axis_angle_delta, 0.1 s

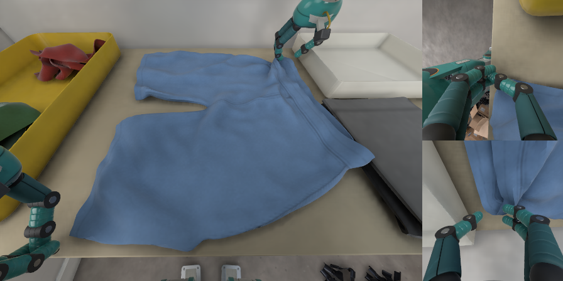R 640 -228 44, 38 0 -93, 0 100 0, 34, tips 0 -26 145, 12 25 146, -12 25 147. L 184 205 29, -29 0 -96, 96 0 -29, 0, tips 0 0 142, 12 -2 144, -12 -1 145. Base. Head 0 54. Camera 181 0 247, 58 0 -81, 0 -100 0

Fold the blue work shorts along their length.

right position: -0.8 -0.1 2.7; rotation: -0.41 0.41 0.82 1.2; gripper: 3.7; thumb: 0.0 -0.1 0.0; index: 0.0 0.2 0.0; middle: 0.0 0.2 0.0
left position: 0.8 0.1 3.0; rotation: 0.60 0.76 -0.25 0.1; gripper: 2.3; thumb: 0.0 2.5 0.3; index: 0.0 -2.1 0.2; middle: 0.0 -2.0 0.2
base: 0.0 0.0 0.0
